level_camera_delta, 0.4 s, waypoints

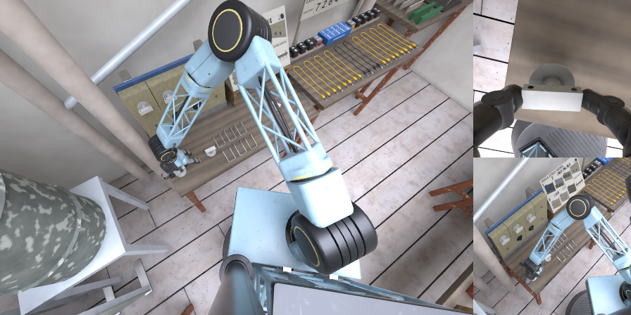R -287 924 357, -5 100 7, 72 -1 69, 53, tips 0 -40 175, 30 97 175, 0 37 178, -30 101 174. Base. Camera 1014, 0 91 42, 100 0 0

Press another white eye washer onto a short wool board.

R540450557526504517485t500522494i500497502m500468489r500494502 B500500500
